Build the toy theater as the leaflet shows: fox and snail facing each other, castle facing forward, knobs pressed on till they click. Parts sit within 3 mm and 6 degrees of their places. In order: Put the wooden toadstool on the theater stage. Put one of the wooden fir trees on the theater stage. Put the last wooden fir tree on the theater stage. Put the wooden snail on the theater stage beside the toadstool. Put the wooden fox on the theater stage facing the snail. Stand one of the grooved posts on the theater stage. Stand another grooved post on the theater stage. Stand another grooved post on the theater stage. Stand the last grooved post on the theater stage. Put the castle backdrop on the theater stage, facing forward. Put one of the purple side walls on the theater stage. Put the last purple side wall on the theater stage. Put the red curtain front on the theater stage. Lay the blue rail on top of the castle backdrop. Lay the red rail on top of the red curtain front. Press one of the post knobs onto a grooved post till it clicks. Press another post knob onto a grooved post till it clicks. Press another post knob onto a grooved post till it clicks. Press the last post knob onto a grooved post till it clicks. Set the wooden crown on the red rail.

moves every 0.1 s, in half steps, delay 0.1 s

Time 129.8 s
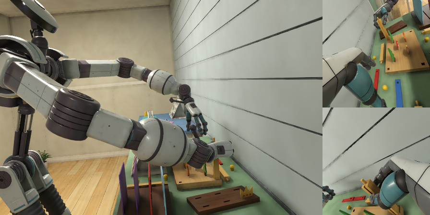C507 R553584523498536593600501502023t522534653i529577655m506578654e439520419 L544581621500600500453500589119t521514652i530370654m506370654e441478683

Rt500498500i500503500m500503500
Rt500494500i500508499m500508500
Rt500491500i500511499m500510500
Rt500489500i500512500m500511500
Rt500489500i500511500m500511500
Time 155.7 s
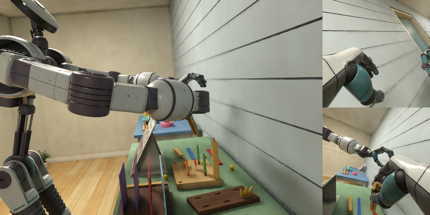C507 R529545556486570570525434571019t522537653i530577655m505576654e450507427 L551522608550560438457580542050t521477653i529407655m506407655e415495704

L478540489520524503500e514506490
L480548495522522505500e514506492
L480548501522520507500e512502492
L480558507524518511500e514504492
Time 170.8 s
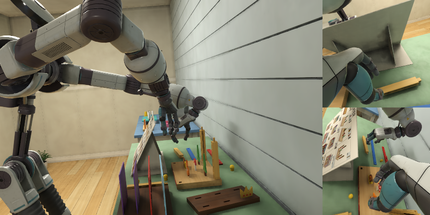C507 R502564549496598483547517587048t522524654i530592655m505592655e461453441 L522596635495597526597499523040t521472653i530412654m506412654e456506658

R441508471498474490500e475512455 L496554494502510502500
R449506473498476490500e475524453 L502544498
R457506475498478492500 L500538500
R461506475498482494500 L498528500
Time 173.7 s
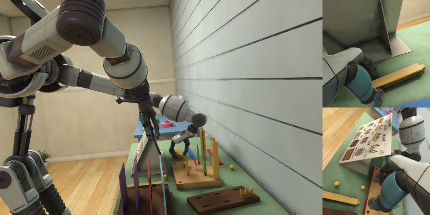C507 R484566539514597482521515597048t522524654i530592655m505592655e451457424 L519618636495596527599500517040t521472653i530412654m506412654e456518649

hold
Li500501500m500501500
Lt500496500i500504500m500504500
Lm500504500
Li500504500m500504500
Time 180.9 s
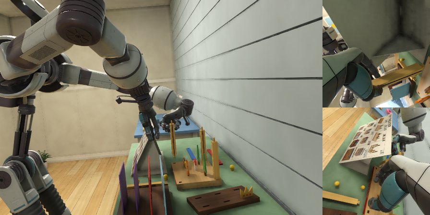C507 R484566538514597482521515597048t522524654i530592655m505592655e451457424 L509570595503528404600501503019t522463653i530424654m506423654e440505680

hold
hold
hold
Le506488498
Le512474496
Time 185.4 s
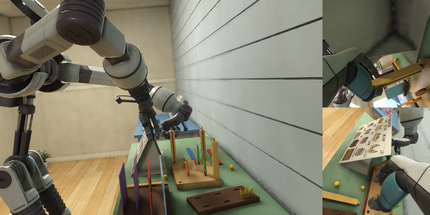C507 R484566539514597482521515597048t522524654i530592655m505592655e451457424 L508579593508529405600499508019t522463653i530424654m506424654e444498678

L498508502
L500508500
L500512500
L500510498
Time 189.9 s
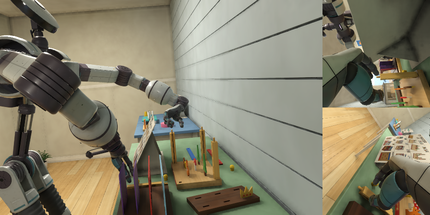C507 R454608530534594501496500600032t522532653i530584655m505584655e432499404 L517569619526548416588523541044t521475653i529410654m506410654e435491688

L527480527511472524500
R500504500 L525480525511474522500
L522482519513474522500
L520488515513472522500
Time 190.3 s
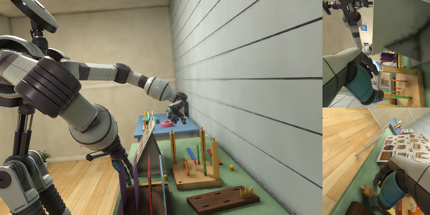C507 R454611530534594501496500600032t522532653i530584655m505584655e431501405 L523565625532559426574533558044t521475653i529410654m506410654e433486691

L520490509511472522500e492472508
L518494508511474524500
L518496504511474524500
L518500502513474522500e490486508
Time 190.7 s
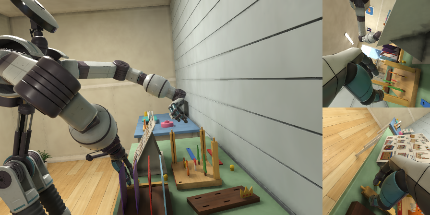C507 R454611530534594501496500600032t522532653i530584655m505584655e431501405 L527564628534570438556538574044t521475653i529410654m506410654e431481693

L518498500513474522500e486492510
L518494500513472522500
L518494502511472522500
L518496502511474522500e498482502
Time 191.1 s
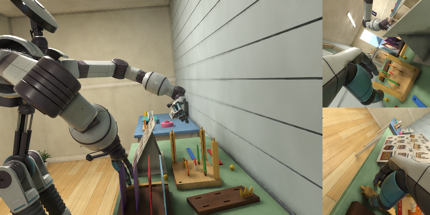C507 R454611530534594501496500600032t522532653i530584655m505584655e431501405 L531564628533581451534538586044t521475653i529410654m506410654e430478694

L520498503513474522500e498490502
R500500500 L520500501513474524500
L522496503513472522500e504484496
L522498503513472522500e506486494
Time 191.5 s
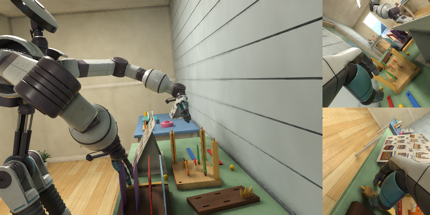C507 R454610530534594501496500600032t522532653i530584655m505584655e431501405 L534564629527589463512535593044t521475653i529410654m506410654e430475694

L520500503513474522500
L520498503511474522500e512484490
L520496503510476520500e510486492
L520496503511476520500
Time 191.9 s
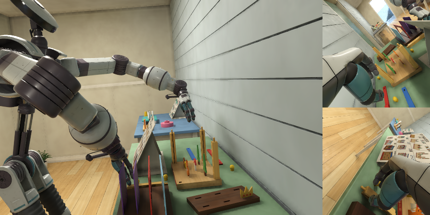C507 R453611530534594501496500600032t522532653i530584655m505584655e431501405 L538564630518595475489527596044t521475653i529410654m506410654e432472692

L518498502510480518500e514488488
L516496500508482514500
L512500500506484512500e508500492
L512498502506486510500
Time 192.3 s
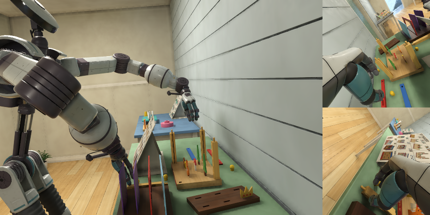C507 R454611530534594501496500600032t522532653i530584655m505584655e431501405 L541564631509598483474519595044t521475653i529410654m506410654e435469690

L510498502506490510500e506500494
L506502500504492508500
hold
hold
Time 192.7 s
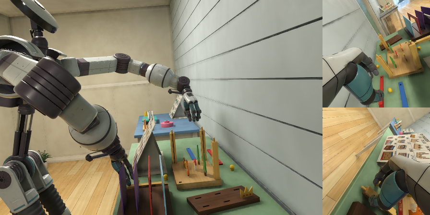C507 R453611530534594501496500600032t522532653i530584655m505584655e431501405 L542564631504599487466513593044t521475653i529410654m506410654e436470688

hold
hold
hold
R500502500
R500508502 L500502500
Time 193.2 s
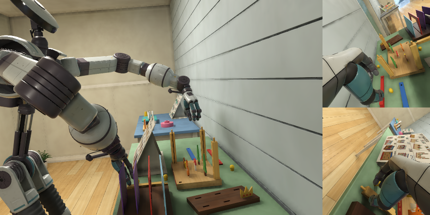C507 R454611530534594501496500600032t522532653i530584655m505584655e431501405 L543563631504599487466514593044t521475653i529410654m506410654e436469688

R500512504500498500500
R502514502
R502512500
R502512500
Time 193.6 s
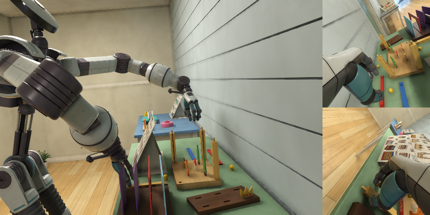C507 R454613530534594502495500600032t522532653i530584655m505584655e432502406 L543564631504599487466514593044t521475653i529410654m506410654e436469688

R500512500
R500512500
R500512502
R502512502
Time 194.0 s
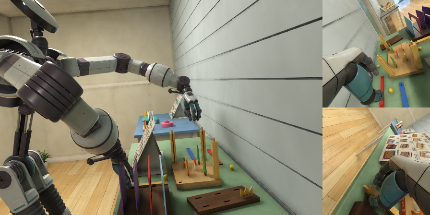C507 R454615530534594502495500600032t522532653i530584655m505584655e432504406 L543564631504599487466514593044t521475653i529410654m506410654e436469688

R502514500
R500514500
R500514500502500500500
R498512500
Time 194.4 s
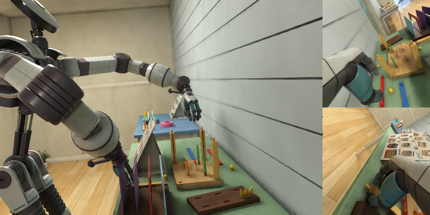C507 R454618530534594502495500600032t522532653i530584655m505584655e432506407 L543564631504599487466514593044t521475653i529410654m506410654e436469688

R500506498
R500500500
hold
hold
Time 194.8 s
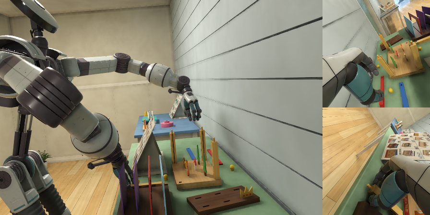C507 R454619531534594503495499600032t522532653i529584655m505584655e431507407 L543564631504599487466514593044t521475653i529410654m506410654e436469688

Ri501501500
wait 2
Rt500502500i500498500m500498500
Rt500506500i500495500m500494500
R498500500
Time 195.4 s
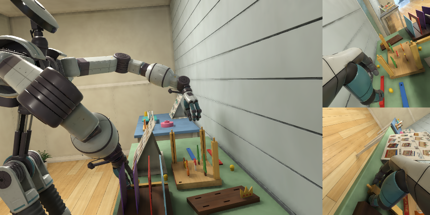C507 R454619531534594502495499600032t522532654i530584655m505583655e431507407 L543564631504599487466514593044t521475653i529410654m506410654e436469688

Rt500506500i500494500m500494500
Rt500505500i500494500m500494500
Rt500500499i500494500m500499500
R500500498t500508497i500496498m501497498
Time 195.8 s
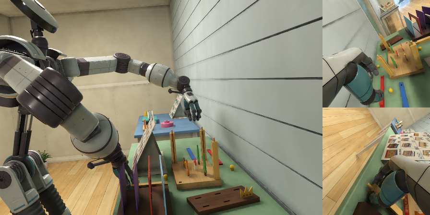C507 R454619531534594502495499600021t522537654i530578655m505578656e431507407 L543564631504599487466514593044t521475653i529410654m506410654e436469688

Rt501516495i499492497m501495497
Rt502523494i499489496m500493497
Rm500493497
Rt502520494i500488496
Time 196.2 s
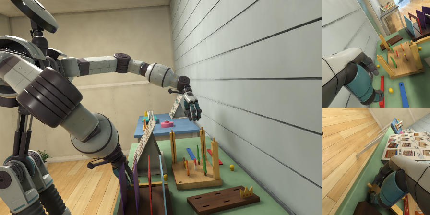C507 R454619530534594502495499600019t522538653i530577655m506577655e431507406 L543564631504599487466514593044t521475653i529410654m506410654e436469688

hold
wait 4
R500484502
R500468502
R502452506504504500500
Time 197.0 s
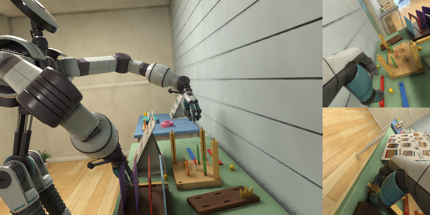C507 R454618530534594502495499600018t522538653i530577655m506577655e431507406 L543564631504599487466514593044t521475653i529410654m506410654e436469688

R506446512508508500500
R515440524514514500500
R523438531518520500500
R527440533522524501500
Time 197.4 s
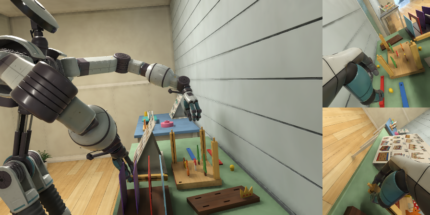C507 R455607533535594505501494600018t522538653i530577655m506577655e429504404 L543564631504599487466514593044t521475653i529410654m506410654e436469688

R527442531524524499500
R525448527526524499500
R519458524526524499500
R516470520526524499500e458548489
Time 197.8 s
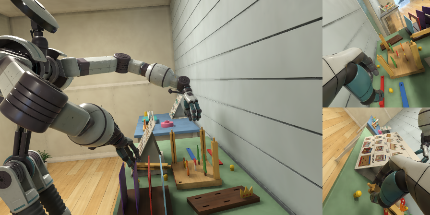C507 R460595540535593514517479596018t522538653i530577655m506577655e423510401 L543564631504599487466514593044t521475653i529410654m506410654e436469688

R514478516524524497500
R514480512524524497500
R514478512526524497500
R512478512526524497500
